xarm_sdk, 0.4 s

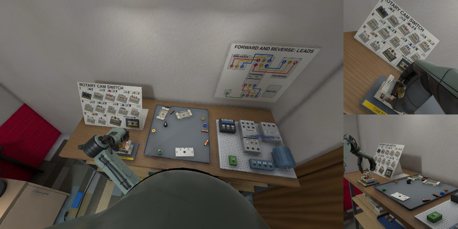R 397 387 88, 0 0 -100, 100 8 0, 51, tips 20 22 149, 27 92 150, 5 92 150, -16 87 145. Base. Camera 103 16 833, 60 13 -79, 21 -98 0
arm.set_servo_cartesian([396.6, 386.9, 88.0, -179.9, 0.0, 94.6])
arm.set_gripper_position(379)
arm.move_thumb(19.7, 21.8, 148.8)
arm.move_index(27.3, 91.9, 150.1)
arm.move_middle(4.9, 92.5, 149.9)
arm.move_ring(-15.8, 86.8, 145.2)
base.move(0.0, 0.0, 0.0)

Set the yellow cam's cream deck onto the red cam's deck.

arm.set_servo_cartesian([396.7, 387.0, 117.1, -179.9, 0.1, 94.6])
arm.set_gripper_position(267)
arm.move_thumb(20.6, 35.4, 146.8)
arm.move_index(27.2, 83.8, 149.1)
arm.move_middle(4.9, 88.4, 148.9)
arm.move_ring(-15.9, 86.4, 145.2)
